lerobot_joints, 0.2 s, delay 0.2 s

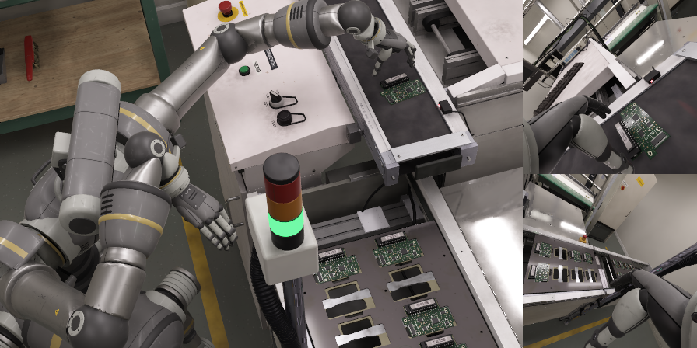R joints 141 16 -64 117 -91 115 -82, 487 34 1197, 0 0 -100, 100 0 0, 81, tips 13 -10 103, 18 89 104, 3 89 105, -11 90 102, -24 88 86. L joints 2 91 45 75 65 -79 34, 558 695 1065, -1 0 -100, -64 -77 1, 79, tips 13 6 105, 20 -85 105, 5 -85 105, -8 -33 56, -18 -32 50. Torso joints 155. Camera 1089 -614 2405, -37 51 -77, 86 51 -8
{"right_j1.pos": 141.2, "right_j2.pos": 15.7, "right_j3.pos": -64.3, "right_j4.pos": 116.6, "right_j5.pos": -91.3, "right_j6.pos": 115.1, "right_j7.pos": -82.1, "right_grip.pos": 100, "right_thumb_x.pos": 12.5, "right_thumb_y.pos": -10.3, "right_thumb_z.pos": 103.3, "right_index_x.pos": 17.8, "right_index_y.pos": 89.0, "right_index_z.pos": 104.3, "right_middle_x.pos": 3.3, "right_middle_y.pos": 89.5, "right_middle_z.pos": 105.3, "right_ring_x.pos": -10.6, "right_ring_y.pos": 89.9, "right_ring_z.pos": 102.2, "right_little_x.pos": -23.7, "right_little_y.pos": 87.8, "right_little_z.pos": 85.8, "left_j1.pos": 1.7, "left_j2.pos": 91.2, "left_j3.pos": 44.5, "left_j4.pos": 75.5, "left_j5.pos": 65.0, "left_j6.pos": -79.0, "left_j7.pos": 34.0, "left_grip.pos": 98, "left_thumb_x.pos": 12.8, "left_thumb_y.pos": 6.3, "left_thumb_z.pos": 104.5, "left_index_x.pos": 19.7, "left_index_y.pos": -85.1, "left_index_z.pos": 105.1, "left_middle_x.pos": 5.2, "left_middle_y.pos": -84.9, "left_middle_z.pos": 105.2, "left_ring_x.pos": -8.5, "left_ring_y.pos": -33.4, "left_ring_z.pos": 55.6, "left_little_x.pos": -18.1, "left_little_y.pos": -32.4, "left_little_z.pos": 50.3, "t1.pos": 155.0}

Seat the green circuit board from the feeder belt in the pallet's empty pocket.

{"right_j1.pos": 141.2, "right_j2.pos": 15.7, "right_j3.pos": -64.3, "right_j4.pos": 116.6, "right_j5.pos": -91.3, "right_j6.pos": 115.1, "right_j7.pos": -82.1, "right_grip.pos": 100, "right_thumb_x.pos": 12.5, "right_thumb_y.pos": -10.3, "right_thumb_z.pos": 103.3, "right_index_x.pos": 17.8, "right_index_y.pos": 89.0, "right_index_z.pos": 104.3, "right_middle_x.pos": 3.3, "right_middle_y.pos": 89.5, "right_middle_z.pos": 105.3, "right_ring_x.pos": -10.6, "right_ring_y.pos": 89.9, "right_ring_z.pos": 102.2, "right_little_x.pos": -23.7, "right_little_y.pos": 87.8, "right_little_z.pos": 85.8, "left_j1.pos": 0.0, "left_j2.pos": 91.8, "left_j3.pos": 42.6, "left_j4.pos": 74.5, "left_j5.pos": 64.8, "left_j6.pos": -76.2, "left_j7.pos": 37.6, "left_grip.pos": 98, "left_thumb_x.pos": 12.8, "left_thumb_y.pos": 6.5, "left_thumb_z.pos": 103.9, "left_index_x.pos": 19.8, "left_index_y.pos": -85.2, "left_index_z.pos": 105.1, "left_middle_x.pos": 5.2, "left_middle_y.pos": -84.6, "left_middle_z.pos": 105.2, "left_ring_x.pos": -8.5, "left_ring_y.pos": -33.4, "left_ring_z.pos": 55.4, "left_little_x.pos": -17.9, "left_little_y.pos": -32.4, "left_little_z.pos": 50.3, "t1.pos": 155.0}
